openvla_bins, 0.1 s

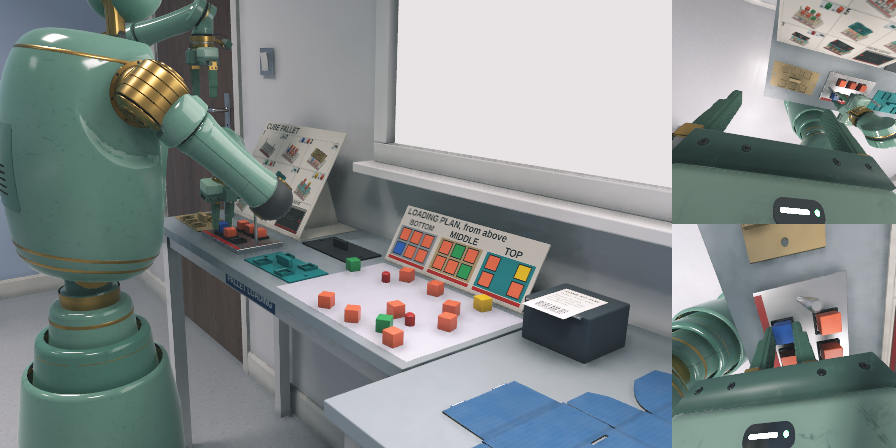R -291 -1 1599, -12 90 41, 82 -14 56, 24. L -369 -370 1757, 0 97 25, 56 21 -80, 110. Base. Camera 441, 0 -97 -25

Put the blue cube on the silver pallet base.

128 125 127 128 128 128 38 128 128 128 128 128 128 255 128 128 128
